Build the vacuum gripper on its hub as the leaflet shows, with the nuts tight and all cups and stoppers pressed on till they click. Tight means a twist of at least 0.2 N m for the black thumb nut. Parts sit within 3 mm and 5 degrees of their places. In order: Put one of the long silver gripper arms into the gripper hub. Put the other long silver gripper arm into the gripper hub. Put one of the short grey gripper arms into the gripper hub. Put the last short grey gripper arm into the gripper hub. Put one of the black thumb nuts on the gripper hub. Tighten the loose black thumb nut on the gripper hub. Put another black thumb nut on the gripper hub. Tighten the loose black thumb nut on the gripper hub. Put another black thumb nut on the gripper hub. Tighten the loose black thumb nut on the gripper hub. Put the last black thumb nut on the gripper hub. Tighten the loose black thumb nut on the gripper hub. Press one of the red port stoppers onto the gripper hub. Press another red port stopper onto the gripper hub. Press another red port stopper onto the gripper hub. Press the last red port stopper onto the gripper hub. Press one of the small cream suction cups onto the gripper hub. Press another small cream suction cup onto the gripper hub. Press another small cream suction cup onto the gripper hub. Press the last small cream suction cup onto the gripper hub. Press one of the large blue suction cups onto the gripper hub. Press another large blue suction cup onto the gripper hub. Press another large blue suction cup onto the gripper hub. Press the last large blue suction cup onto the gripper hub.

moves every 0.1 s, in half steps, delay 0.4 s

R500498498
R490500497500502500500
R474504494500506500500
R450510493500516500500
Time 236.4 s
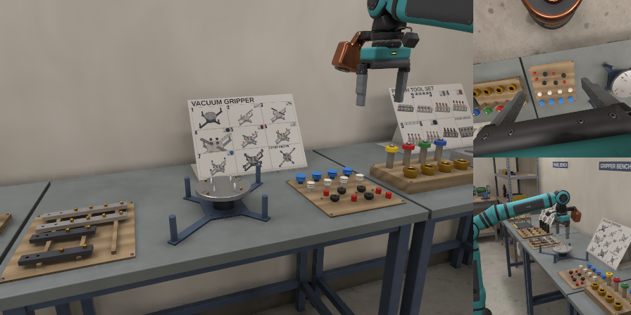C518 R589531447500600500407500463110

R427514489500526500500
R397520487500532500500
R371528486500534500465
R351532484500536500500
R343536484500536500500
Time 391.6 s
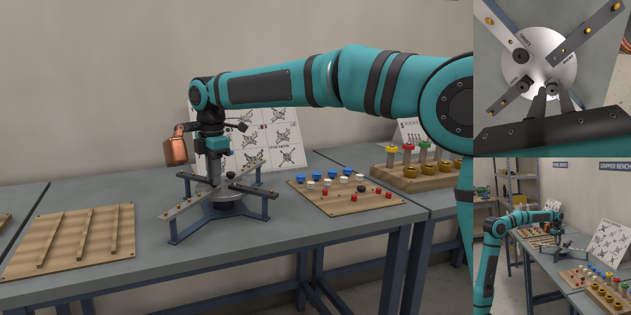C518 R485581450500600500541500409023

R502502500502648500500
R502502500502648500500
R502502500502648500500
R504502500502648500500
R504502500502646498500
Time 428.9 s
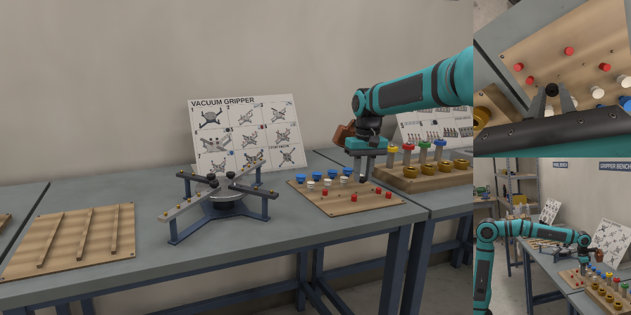C518 R595593478499600500400499494025

R469468490500454500500
R449464485500432500500
R427464479500412500500
R407464476500400500500
R394466473500394500500
R388470473500392502500
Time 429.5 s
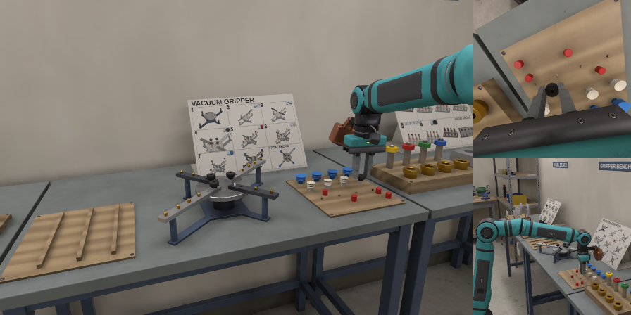C518 R593590477499600500401499483025

R386474471500390502500
R384478470500390502500
R384478470500390502500
R384480470500390500500
R384480470498390500500
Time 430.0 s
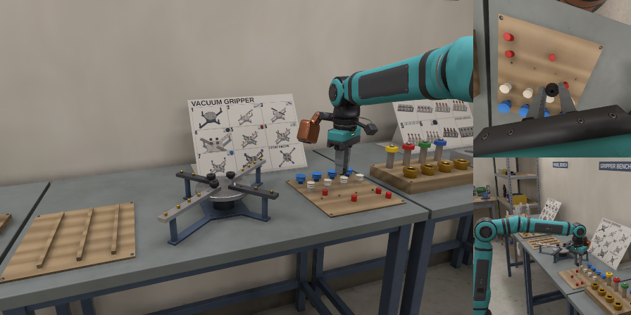C518 R575584473500600500435500424025

R384482470498390500500
R384482470498390502500
R384482470500390502500
R384480470500390502500
R386480471500390502500
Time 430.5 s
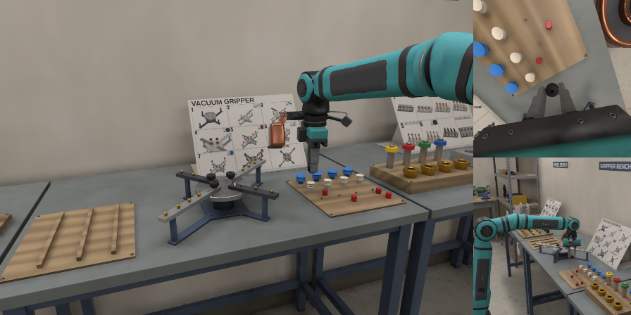C518 R552580466500600500508500400025

R386482471500390500500
R386482471500390500500
R388484471500390500500
R394484473500392500500
R405486476500398500500
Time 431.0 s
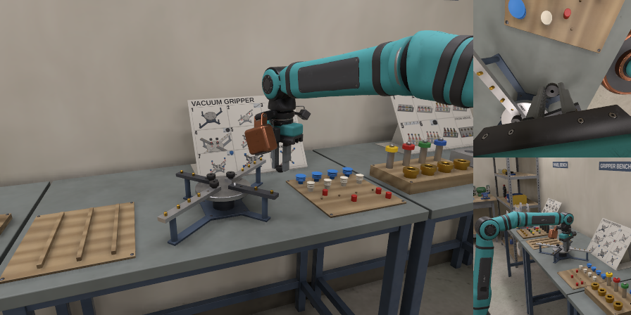C518 R528576460500600500577500436025

R421490479498408500500
R445500484498426502500
R469506490500448502500
R486508495500470502500
hold
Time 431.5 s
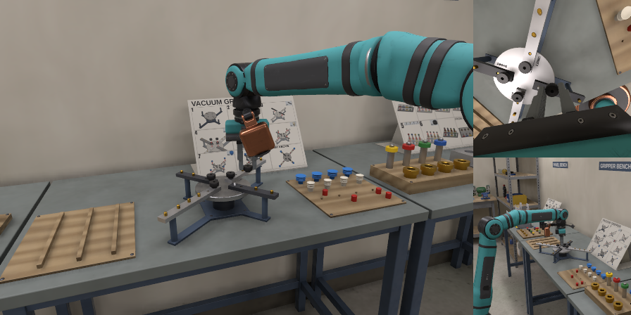C518 R506573455500600501600499508025

hold
hold
hold
hold
hold
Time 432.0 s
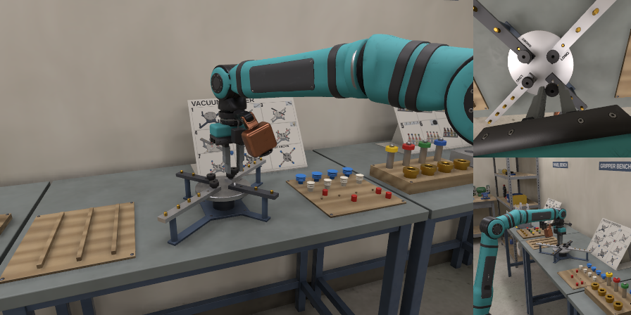C518 R498574453500600500590500543025

R504496500
R506496500
hold
R504498498
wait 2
R502510498
R502524498
R502530498
R502528498
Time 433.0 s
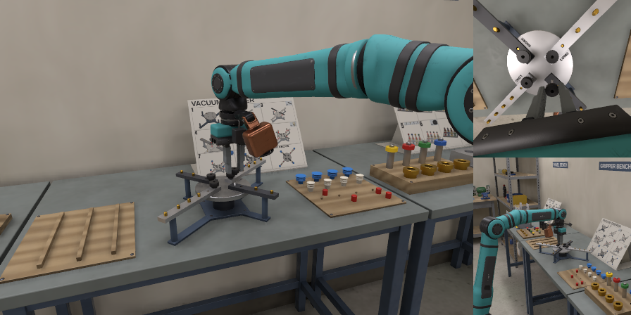C518 R498575453500600500590500543025

R502522498
R502516498
R502512498
R502510498
hold
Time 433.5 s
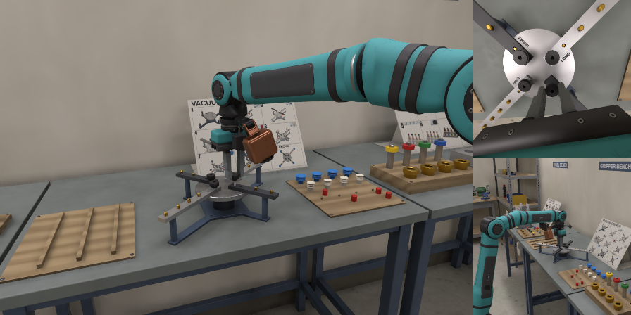C518 R498579453500600500590500543025

hold
hold
R502504498500544500500
R502504498500588500500
R502504498500622500500
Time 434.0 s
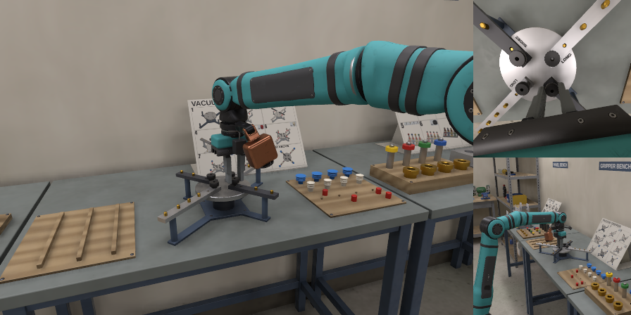C518 R498581453500600500590500543025

R502504498500636500500
R502504498498640500500
R502504498498640500500
R502504498500640500500
R502504498500640500500
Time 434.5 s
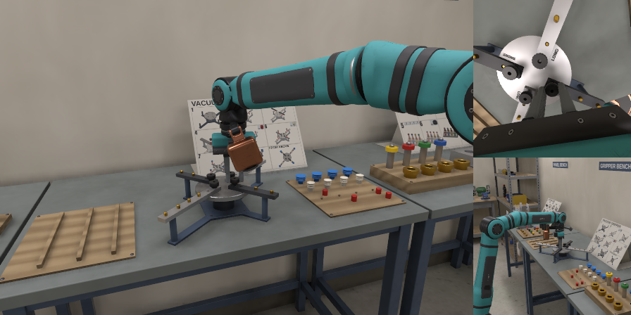C518 R498582453500600501600500498025

R502504498500642500500
R502504498500646502500
R502504498502648500500
R502504498502648500500
R502504498500648500500
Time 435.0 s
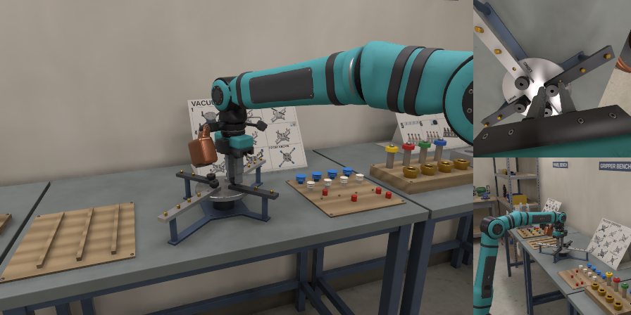C518 R498582453501600500553500415025

R502504498500648500500
R502504498500648500500
R502504498502648500500
R502504498502648500500
R502502498500648500500
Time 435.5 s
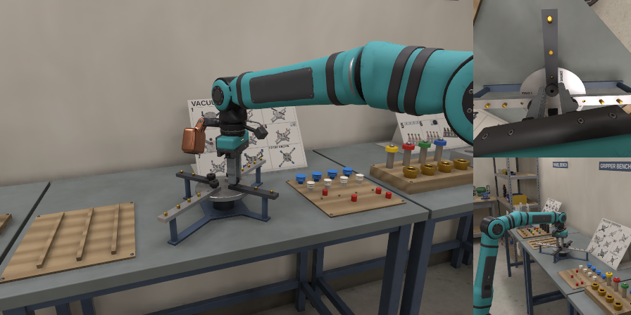C518 R498582453500600500453500412025

R504502498500648500500
R504502498500648500500
R504502498500648500500
R504502498498646498500
R502502498498642498500
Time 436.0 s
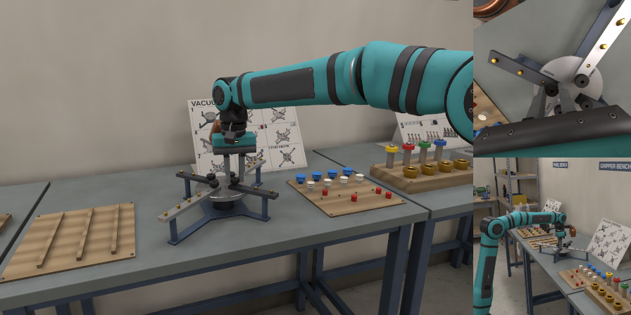C518 R498582453500600500401500486025

R502502498498642500500
R502502498500640500500
R504502498500642500500
R504502498498642500500
R502502498498642500500
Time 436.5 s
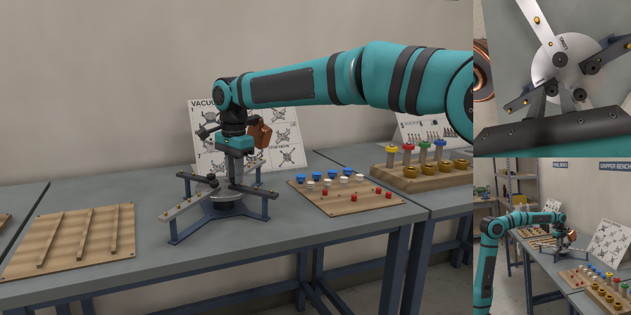C518 R498582453500600500445500584025

R502502498498628500500
R502502498498588500500
hold
hold
hold
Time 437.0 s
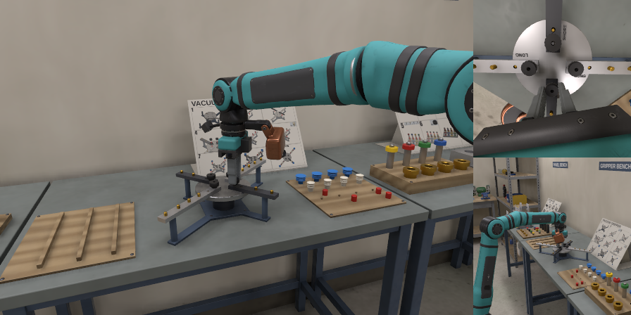C518 R498582453500600501541500591025

hold
R502502498500502500514
R502502498500500500508
hold
R502498498500468500500
